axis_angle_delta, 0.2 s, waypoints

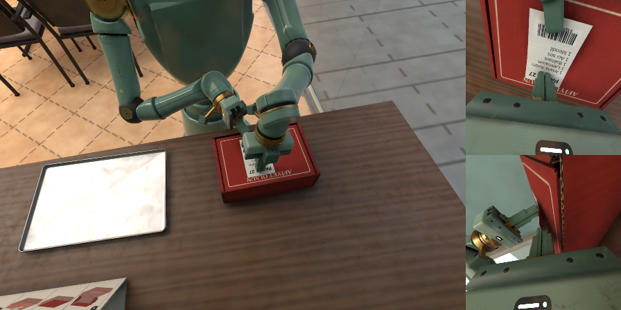R 530 27 902, 94 24 -22, -24 3 -97, 0. L 618 23 901, 5 -15 -99, 12 98 -14, 1. Base. Camera 891 -112 1482, -49 11 -86, 31 95 -5

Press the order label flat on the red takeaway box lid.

right gripper: 0.1
left position: 0.1 0.0 -0.2; gripper: 0.5
base: 0.0 0.0 0.0
